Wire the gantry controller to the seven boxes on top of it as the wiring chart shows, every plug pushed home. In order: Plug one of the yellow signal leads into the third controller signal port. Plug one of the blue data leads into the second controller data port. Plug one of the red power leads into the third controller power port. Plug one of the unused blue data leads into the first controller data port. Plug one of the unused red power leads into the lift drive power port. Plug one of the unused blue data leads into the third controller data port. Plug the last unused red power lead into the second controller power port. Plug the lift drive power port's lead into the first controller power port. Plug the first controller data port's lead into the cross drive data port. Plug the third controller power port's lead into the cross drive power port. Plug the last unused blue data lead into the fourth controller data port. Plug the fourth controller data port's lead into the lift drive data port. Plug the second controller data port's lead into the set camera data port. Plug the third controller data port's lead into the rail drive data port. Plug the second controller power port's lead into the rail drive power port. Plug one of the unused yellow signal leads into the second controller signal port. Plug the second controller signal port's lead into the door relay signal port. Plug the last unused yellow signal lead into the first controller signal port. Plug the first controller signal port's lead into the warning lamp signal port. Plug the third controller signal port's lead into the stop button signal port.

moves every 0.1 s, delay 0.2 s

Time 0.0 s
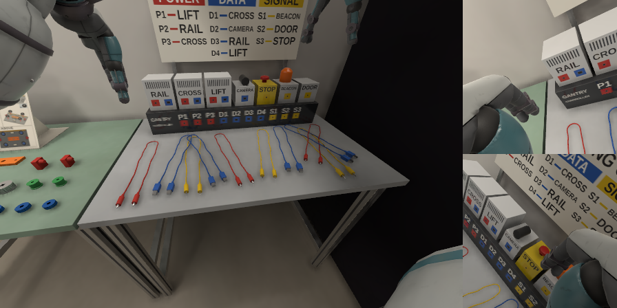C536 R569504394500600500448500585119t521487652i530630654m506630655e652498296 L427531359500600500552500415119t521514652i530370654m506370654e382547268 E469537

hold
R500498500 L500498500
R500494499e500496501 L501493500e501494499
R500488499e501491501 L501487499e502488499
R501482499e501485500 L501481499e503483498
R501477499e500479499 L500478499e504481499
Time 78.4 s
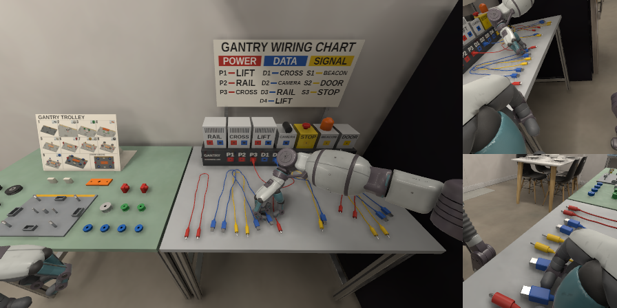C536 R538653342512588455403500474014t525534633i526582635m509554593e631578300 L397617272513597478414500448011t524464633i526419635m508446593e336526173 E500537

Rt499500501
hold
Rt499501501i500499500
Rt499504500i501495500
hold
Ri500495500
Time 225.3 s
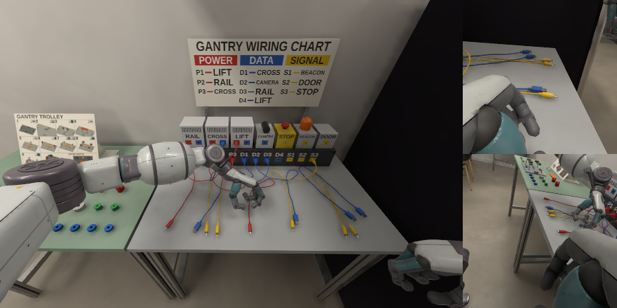C536 R602616275487596477413500549012t524536633i526581636m508554593e667527178 L517642343510580440401501485012t524464634i526419636m509445593e393577314 E500537

hold
hold
hold
L500500495500502500500
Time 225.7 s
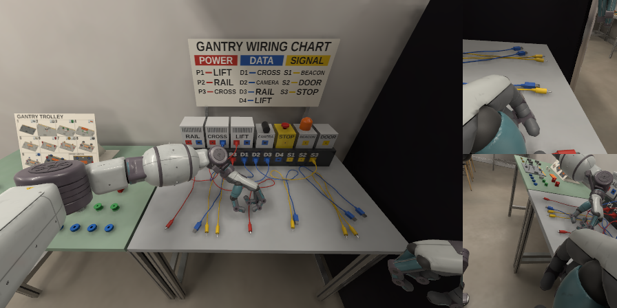C536 R603616275487596477413500549012t524536633i526581636m508554593e667527178 L517643342507580440401500488012t524464634i526419636m509445593e394578315 E500537

L500501489500504500500e501497501
L501502481500507500500
L502504476500508500500
L502513477500507500500
L501518485500505500500
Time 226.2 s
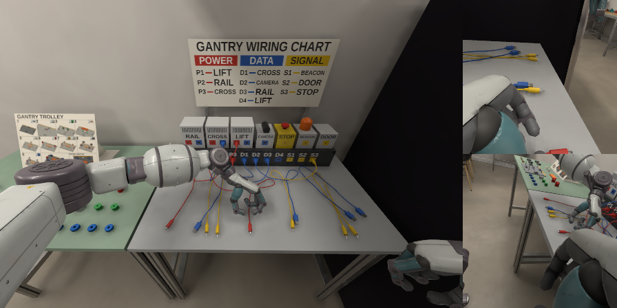C536 R603616275487596477413500549012t524536633i526581636m508554593e667527178 L517644337503580440400500495012t524464634i526419636m509445593e395578315 E500537

L500519492
L499516496e503505499
L499511499
L500506500
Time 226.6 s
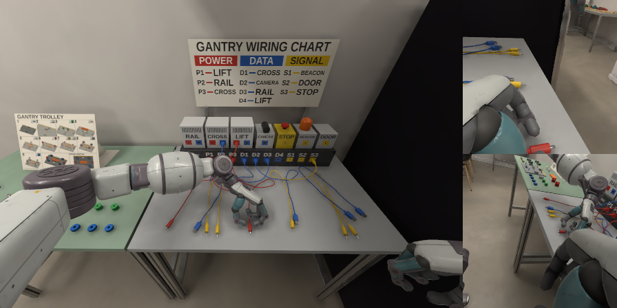C536 R603616275487596477413500549012t524536633i526581636m508554593e667527178 L517650331500580440400500501012t524464634i526419636m509445593e396582315 E500537

hold
hold
Lt499499500i500502500
Lt499496500i500505500
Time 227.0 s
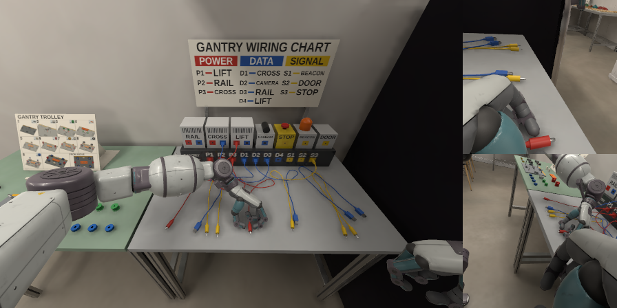C536 R603617275487596477413500549012t524536633i526581636m508554593e667527179 L517653331500580440400500501011t525464633i526419635m509445593e396582315 E500537

hold
Li501505500
Li501505500
Lt499499500i501505500
L500502500t499498500i500505500
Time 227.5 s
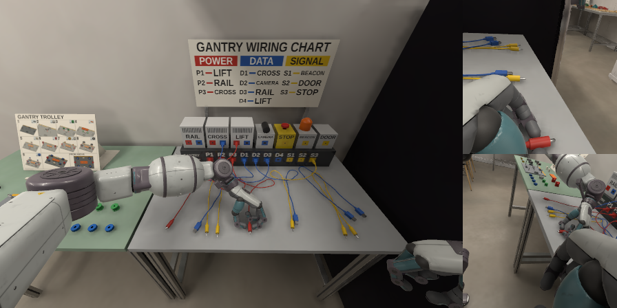C536 R603617275487596477413500549012t524536633i526581636m508554593e667527179 L517653331499580440400500501005t525461633i527424636m509445593e396582315 E500537

Lt499497500i500505500
Lt499496501i500501500
Lt499495498i501505497m500500498
Lt500488494i502511493m500501496
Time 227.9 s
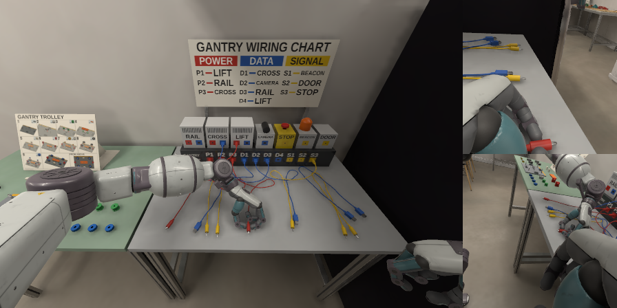C536 R603617275487596477413500549012t524536633i526581636m508554593e667527179 L517653331500580440400500501002t525460633i527429636m509445593e396582315 E500537

Lt501483491i504517489
Lt501484492m500500496
Lt501483492i504517491m500500496
Lm500500496
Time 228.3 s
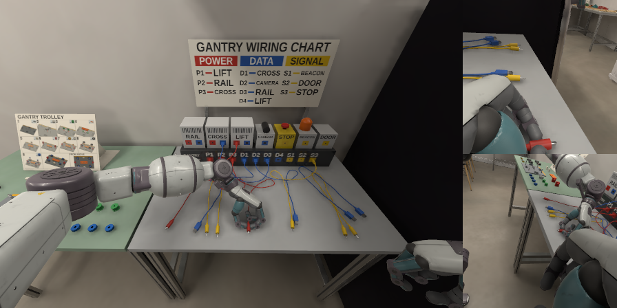C536 R603617275487596477413500549012t524536633i526581636m508554593e667527179 L517653331499580440400500501000t526458632i527430635m509446590e396583315 E500537

L500500500m500500496
L500497499i504517490m500500496
L500493499
L500488499t501486493i503514492m500500496
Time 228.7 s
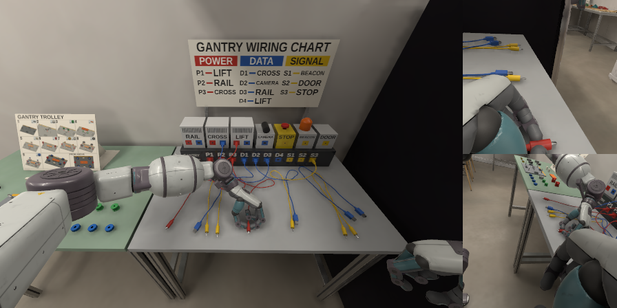C536 R603617275487596477413500549012t524536633i526581636m508554593e667527179 L517653331500580440400500501000t525458633i527431635m509446585e396582315 E500537

L500485500t500490495i502510494m500500496
L499484503500496500500t500493497i501508496
L496482506500491500500i501508496m500499498
L492475510500484500500m500498499e473482491
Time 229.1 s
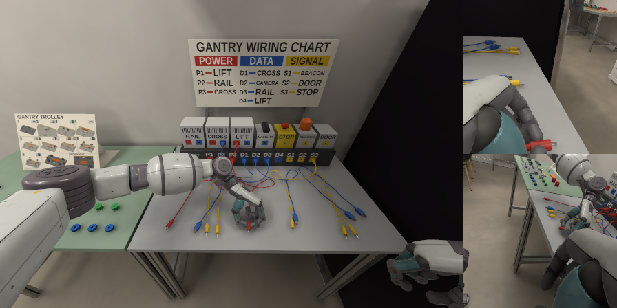C536 R603617275487596477413500549012t524536633i526581636m508554593e667527179 L517649330500580440400500501000t525458633i528431635m509446580e395581315 E500537

L490468514500477500500e465475487
L487469518501473501500t501491496e461472483
L484477518501472501500t501489495i502510494e463473481
L483482519501471502500t502488494i503512493
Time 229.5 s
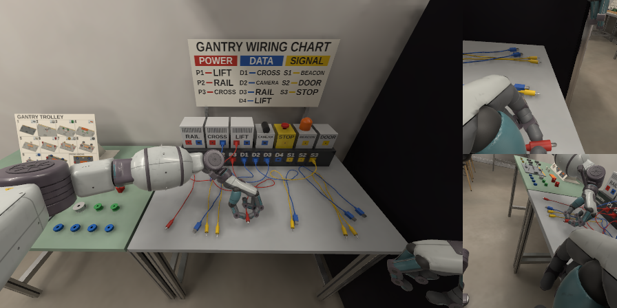C536 R602617275487596477413499549012t524536633i526581636m508554593e667527178 L515639335512580441402499479000t524458633i527431635m509444578e385573311 E500537

L482485521501471502500t502486493i503513492
L482487521501471502500t503484492i503515491
L482488520501471503500t502482491i501517490e481459489
L484489518501473503500e487463492
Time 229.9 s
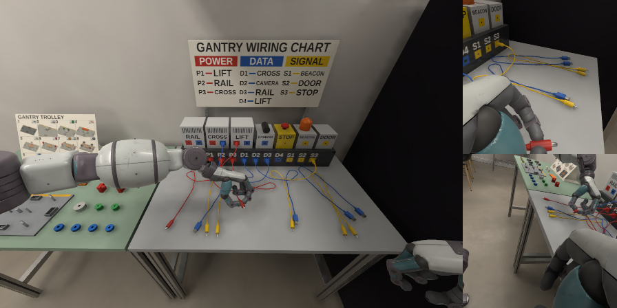C536 R603617276487596477413500549012t524536633i526581636m508554593e667527179 L509631344532581452419497442000t525458633i530431636m509444578e371562304 E500537

L486491516500476502500e487482490
L486494516500476503500e487507487
L485493520500473503500e488521486
L484493522500471503500e491521488
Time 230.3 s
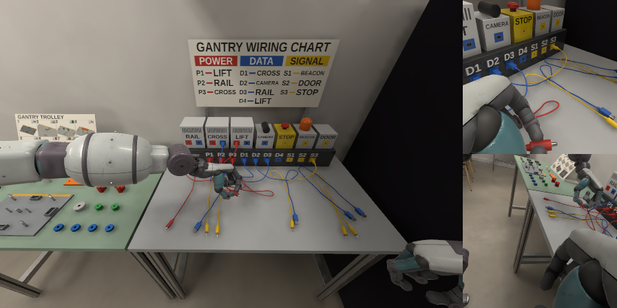C536 R602617275487596477413500549012t524536633i526581636m508554593e667527179 L502626352545583467447495415000t525457633i528431636m509444578e364549299 E500537

L483495521499471503500e495516493
L484495520499471503500e500511498
L485496520499471503500e504510503
L486496520499471503500e508508507
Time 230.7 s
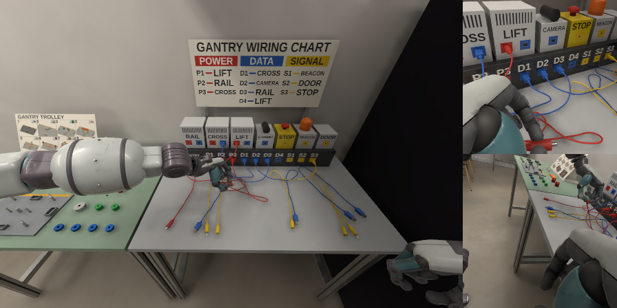C536 R603617275487596477413500549012t524536633i526581636m508554593e667527179 L495623362552584487490491401000t525457633i528431636m509444578e360557294 E500537

L485499520498471503500e512507511
L486498520498471503500e515505514
L487498519498472503500e518504517
L489497518498472503500e521503519
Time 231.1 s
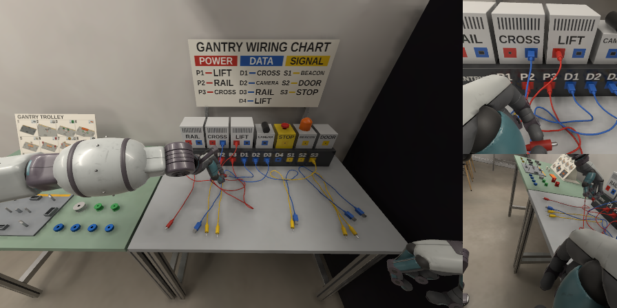C536 R603617275487596477413500549012t524536633i526581636m508554593e667527179 L489621371552585507531488406000t525457633i528431636m509444578e364560297 E500537

L489498518497471503500e524502521
L488496518497471502500e526501521
L487496518497471502500e525502520
L487494520497471501500t503482490e527501520
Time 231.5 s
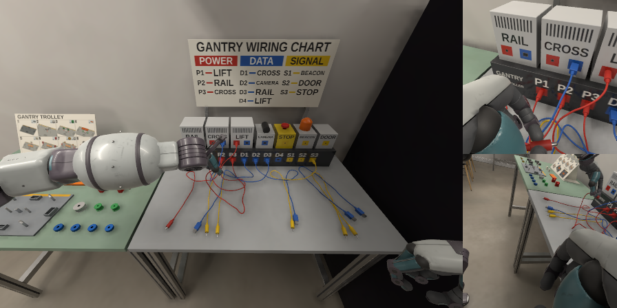C536 R603617275487596477413500549012t524536633i526581636m508554593e667527179 L484620378545587522562486423000t525457633i528431636m509444578e370561303 E500537

L488494522497471501500e529501521
L489495525497472501500e531500521
L491497527497472501500e533495522
L492498531497474501500e534495521
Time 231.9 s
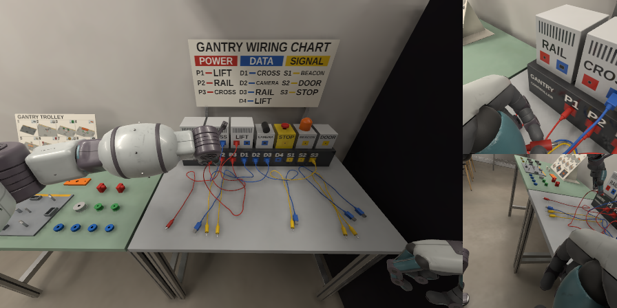C536 R603617275487596477413500549012t524536633i526581636m508554593e667527179 L477617388532588536590483460000t525457633i528431636m509444578e382561312 E500537

L494502534498479501500e533499518
L498505533499486501500e529502514
L500505529500491501500e524502511
L501505524500495501500e519502509
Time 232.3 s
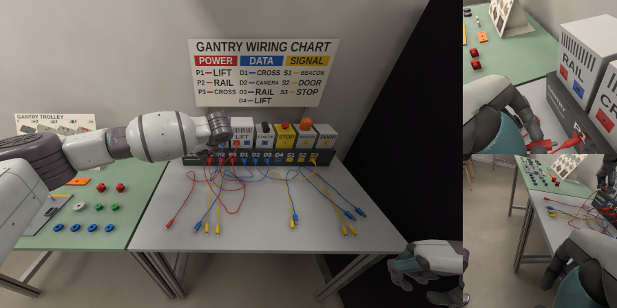C536 R602617275487596477413500549012t524536633i526581636m508554593e667527179 L473617402519589542598482493000t525457633i528431636m509444578e395560319 E500537

L501503520e514501506
L501502515e510500504
L501501510500500500500t503484492i502515491
L501501505t503488494i501511493
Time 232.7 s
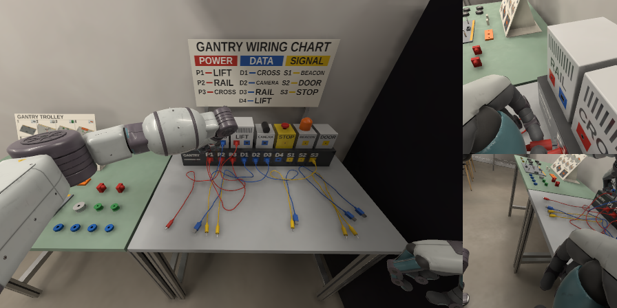C536 R602617275487596477413500549012t524536633i526581636m508554593e667527179 L473618412516589543599483499000t525457633i528431636m509444578e401561322 E500537

Lt502492496i500507496m500500499
hold
Lt502492496m500500501
Lm500500501
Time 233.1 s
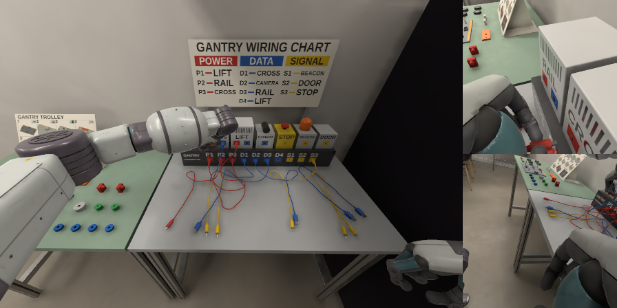C536 R603617275487596477413500549012t524536633i526581636m508554593e667527179 L473619414516589543598483499000t526458633i527431636m509444578e402561323 E500537

L500500500502499500500
L500499501505497500500
L499499502506496500500
L499498502506496500500
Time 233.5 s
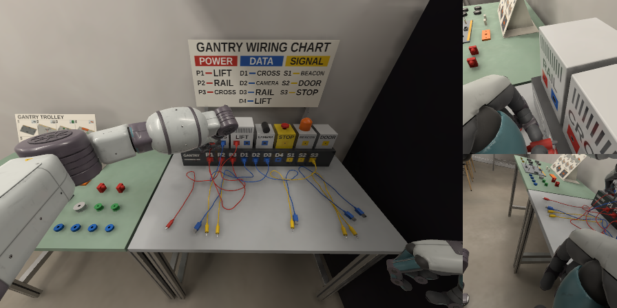C536 R603617276487596477413500549012t524536633i526581636m508554593e667527179 L473619414516588545599483500000t526458633i527431636m509444578e402561323 E500537

L500499502505497500500
hold
L500500500
hold
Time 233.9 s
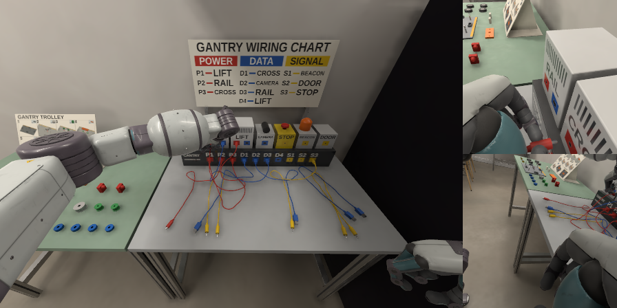C536 R603617276487596477413500549012t524536633i526581636m508554593e667527179 L473618415513585552598483503000t526458633i527431636m509444578e402562323 E500537

hold
L501501502499500500500
L503502504497500500500
L504502505496500500500
L504502506496500500500
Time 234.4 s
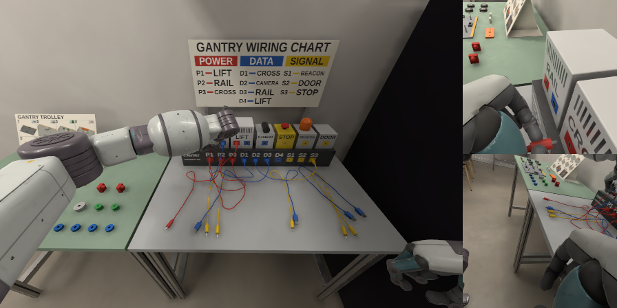C536 R603617276487596477413500549012t524536633i526581636m508554593e667527179 L473618416513584552598483503000t526458633i527431636m509444578e403562323 E500537

L503501506497500500500
L502500507
L500499507
L500500506e504496502
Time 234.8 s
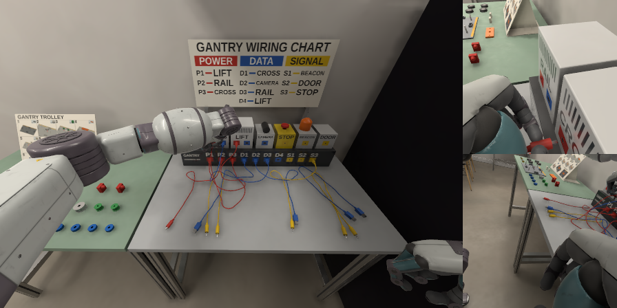C536 R602617275487596477413500549012t524536633i526581636m508554593e667527179 L475619418513587547598483504000t526458633i527431636m509444578e406562324 E500537

L500500505
hold
Lt501490495i502509495
Lt501489495i502511494
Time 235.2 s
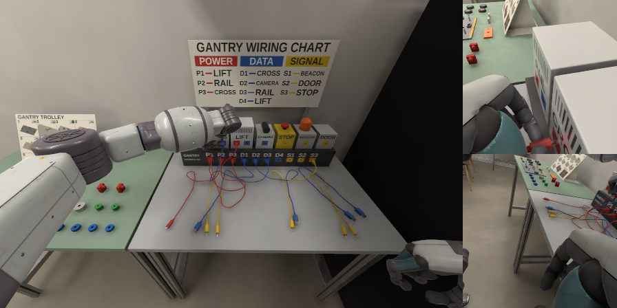C536 R603617276487596477413500549012t524536633i526581636m508554593e667527179 L475619421513587547598483504000t526458633i527431636m509444578e408561325 E500537

Lt502486493i503513492
L501501503t500485492i503515490
L501501505t501483491i504517489
L503500507
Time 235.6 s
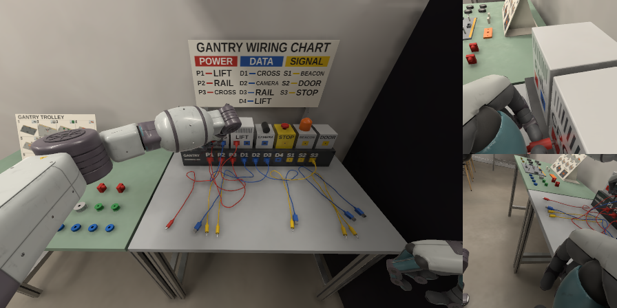C536 R603617276487596477413500549012t524536633i526581636m508554593e667527179 L475619420513587547598483504000t526457633i527431636m509444578e408561325 E500537

L503500508
L502501508
L501501510
L501501510
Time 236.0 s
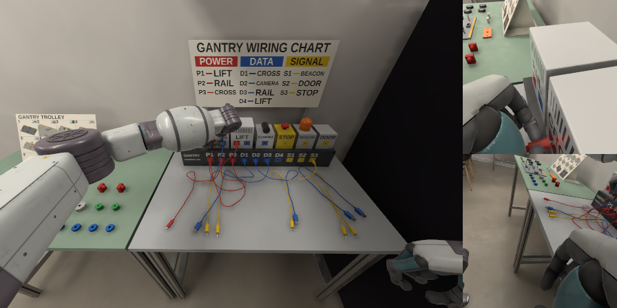C536 R603617276487596477413500549012t524536633i526581636m508554593e667527179 L475619422513587547598483505000t524457632i527430636m509444578e409562326 E500537

L501501510
L500501511
hold
hold
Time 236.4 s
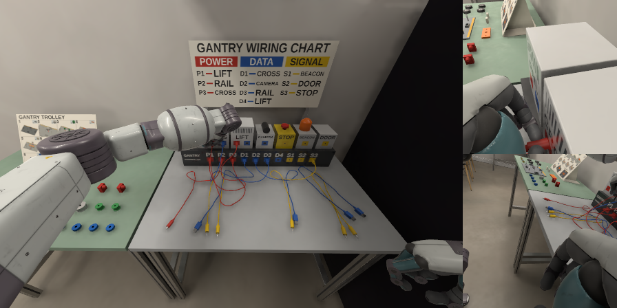C536 R603617276487597477413500549012t524536633i526581636m508554593e667527180 L475619424513587547598483504000t522456632i527430636m509444578e410562327 E500537

Lt505485493i504517489
L500502507t503493497i502509496
L500502506t501500500i500501500
Lt500501500i500499500
Lt500501500
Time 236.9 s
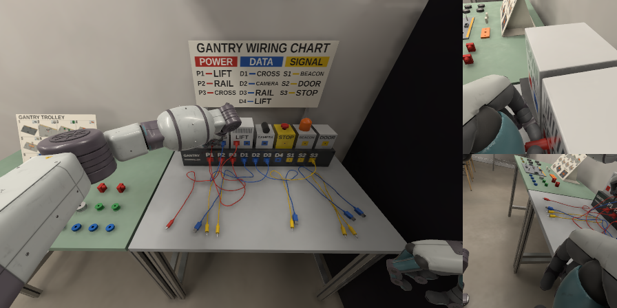C536 R603617276487596477413500549012t524536633i526581636m508554593e667527180 L475619424513587547598483504000t521456632i527429636m509444578e410562326 E500537

Lt500501500i500499500
Lt500502500i500498500
Lt500507501i499493500m500500502
Lt502509502i499491500m500501507
Lt503510503i499491501m500502509
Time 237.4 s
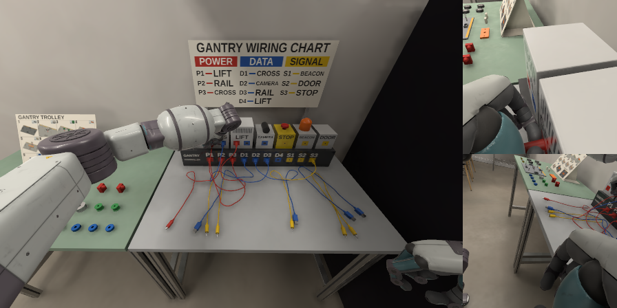C536 R603617276487596477413500549012t524536633i526581636m508554593e667527179 L475619425513587547598483504002t521458631i527427635m509444579e410562326 E500537

Lt503508503i499493501m500502509
R500499501 L500501501m500500507
R501492501 L501498499t502499501i500501500m500500506
R502489498500500499500 L501494496t502497499i501505498m500500503
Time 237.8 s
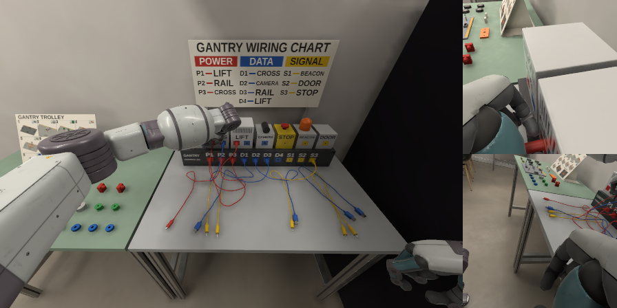C536 R603617276487596477413500549012t524536633i526581636m508554593e667527179 L474619425513587547598483504014t523466633i526418635m509446589e410562326 E500537

R504504483501497499500 L501488488t501489496i502512496m500500498
R505523465503494498500 L501484478t499500500i500499500m500500501
R509530451504491498500e485489467 L502483468500501500500t499502501e483493495
R511528444504490498500e481488461 L504484462500504501500t500506502e480493494
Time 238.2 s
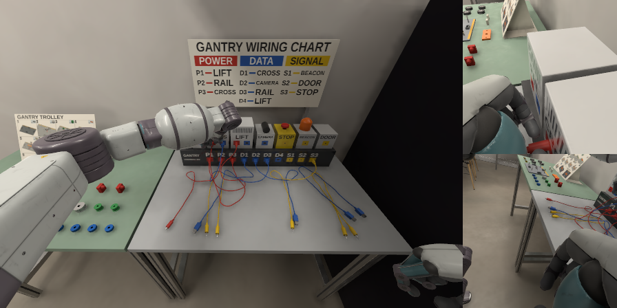C536 R604619268489597478411500545012t524536633i526581636m508554593e665524173 L475615419513587547598483504003t525460631i527426633m509446591e407560324 E500537

R511525441504490498500e478487460 L511490456499512501500i499496501e476495491
R510523441504490498500e476486461 L520496455499522501500t500502500e475496490
R510522442504490499500e475486463 L526502458499529502500i500499500e476496490
R511522442503490499500e475487467 L529507463500532502500e480498491
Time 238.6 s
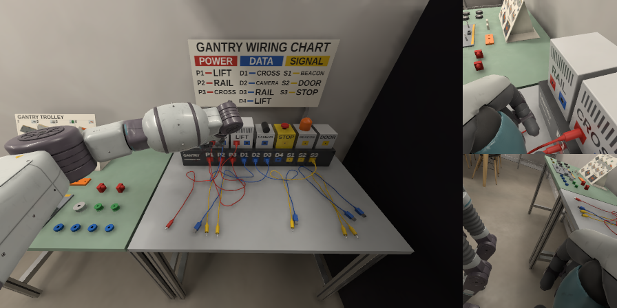C536 R609630245494599484405500532012t524536633i526581636m508554593e655519156 L480610403520587545598484487013t524465633i526418635m509446593e397558321 E500537

R512521443503490498500e475489469 L531509469500533502500e481499492
R513521445503490498500e475490471 L530509473500533502500e483499491
R511520447503490499500e476492474 L528509479500533501500e483499491
R509520448503490499500e482484486 L528507484501534501500e484499491
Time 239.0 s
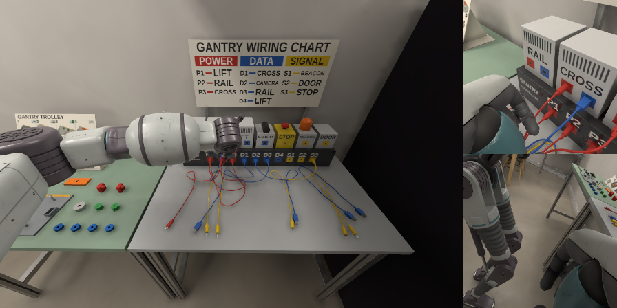C536 R614639221498599490402500518012t524536633i526581636m508554593e644514141 L493613388534588532583488445014t524466633i526418635m509446593e390557318 E500537

R507519450503491499500e492471504 L528507488501534500500e486500492
R507518454502492499500e501465518 L528508491501534500500e489500493
R507514464502493499500e505472522 L528510494501534500500e491501495
R505510476501495500500e506481518 L528510496502534499500e495500497
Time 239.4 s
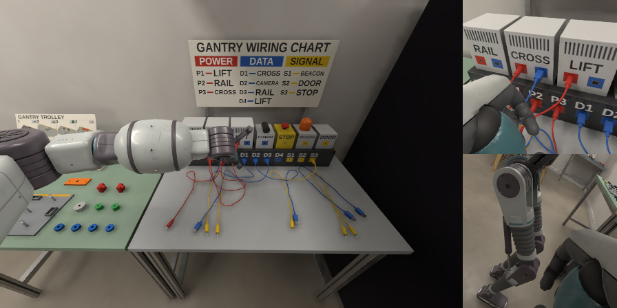C536 R617647203499600495400500507012t524536633i526581636m508554593e639508138 L504615383543589517553490416014t524466633i526418635m509446593e386556316 E500537

R503505487e505491511 L529508496502533499500e498499499
L529506494502533499500e503497502
L531506494502533498500e508495505
L532507494501534498500
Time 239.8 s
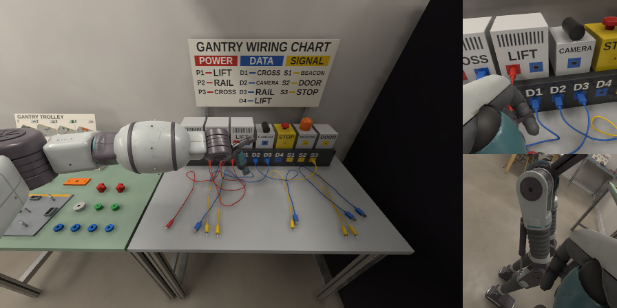C536 R619650194500600497400500501012t524536633i526581636m508554593e641500144 L518620379545589495502493400014t524466633i526418635m509446593e386555315 E500537

L533507493501534498500
L533507491501533498500e523490513
L531507489502531497500e525495513
L529506488502529497500e525510511
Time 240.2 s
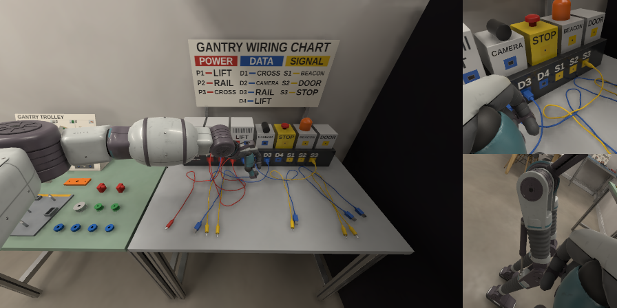C536 R619650194500600496400500501012t524536633i526581636m508554593e641500145 L529622376540589477460495408014t524466633i526418635m509446593e391553318 E500537

L529509487501530498500e527534508
L530510486500532498500
L526516484500531498500
L520523483500527498500
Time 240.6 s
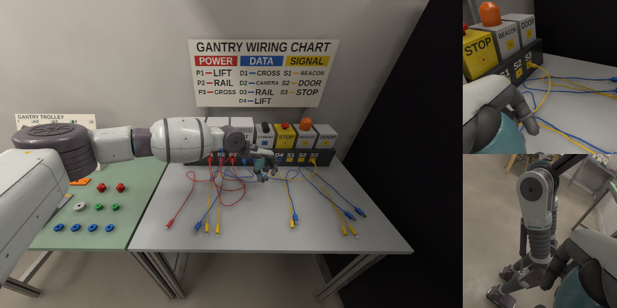C536 R619650194500600496400500501012t524536633i526581636m508554593e641500145 L543626369527589462421498439014t524466633i526418635m509446593e406562324 E500537

L512522485500520498500
L505515490500511499500
L500508495500505500500
hold
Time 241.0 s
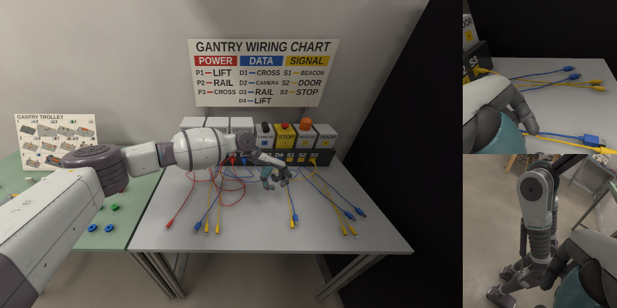C536 R619650194500600496400500501012t524536633i526581636m508554593e641500145 L548633363517588456407500464014t524466633i526418635m509446593e415573325 E500537

L500501500
hold
hold
B500499500
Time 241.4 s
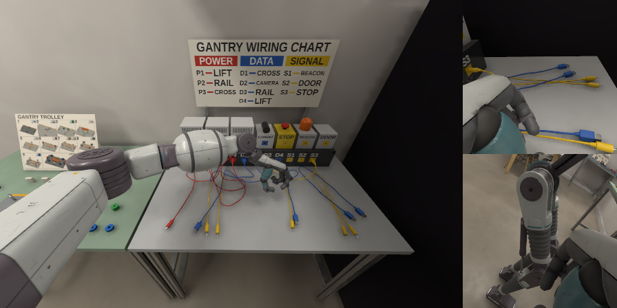C536 R619650194500600496400500501012t524536633i526581636m508554593e641500145 L548635363516588456406500466014t524466633i526418635m509446593e417575325 E500537

B500496500
B500491500
B500486500
B500482500
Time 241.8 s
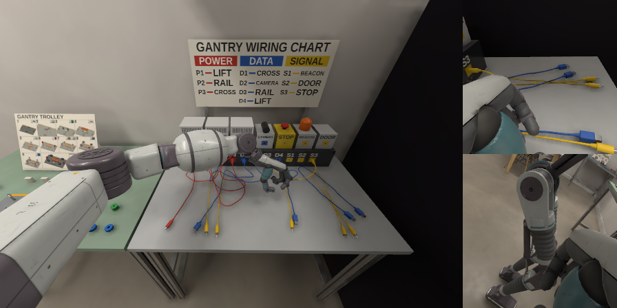C536 R619650194500600496400500501012t524536633i526581636m508554593e642500145 L548635363516588456406500466014t524466633i526418635m509446593e417575325 E500537

B500479500
B500476500
B500473500
B500469500
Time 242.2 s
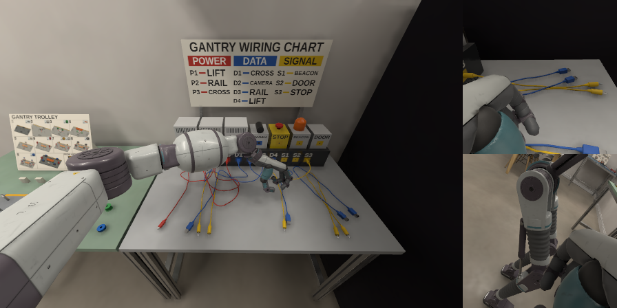C536 R619650194500600496400500501012t524536633i526581636m508554593e640500145 L548635363516588456406500466014t524466633i526418635m509446593e415575325 E500537

B500466500
B500464500
B500463500
B500462500
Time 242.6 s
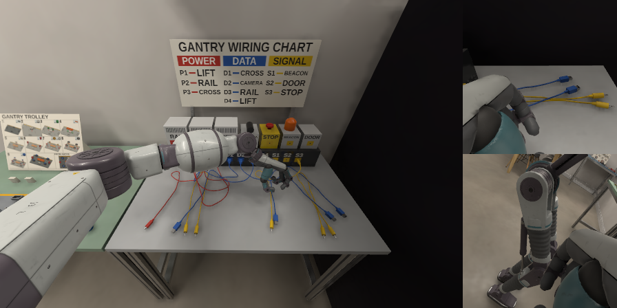C536 R619650194500600496400500501012t524536633i526581636m508554593e639500145 L548635363516588456406500466014t524466633i526418635m509446593e415575325 E500537

B500461500
B500461500
B500461500
B500461500
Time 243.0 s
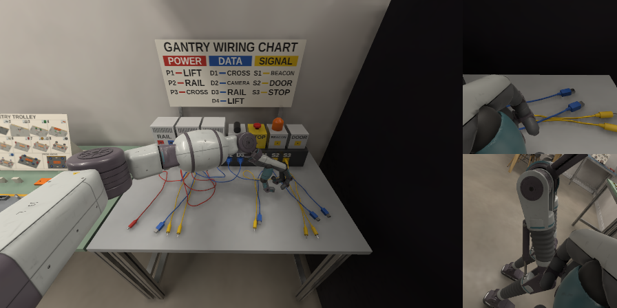C536 R619650194500600496400500501012t524536633i526581636m508554593e639500145 L548635363516588456406500466014t524466633i526418635m509446593e415574325 E500537

B500462500
B500464500
B500466500
B500469500
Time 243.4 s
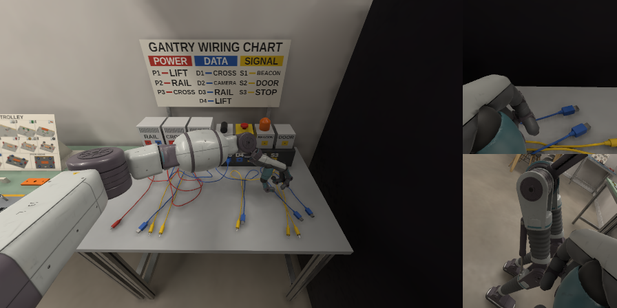C536 R619650194500600496400500501012t524536633i526581636m508554593e641500145 L548635363515588456406500466014t524466633i526418635m509446593e416574325 E500537

B500472500
B500474500
B500477500
B500481500
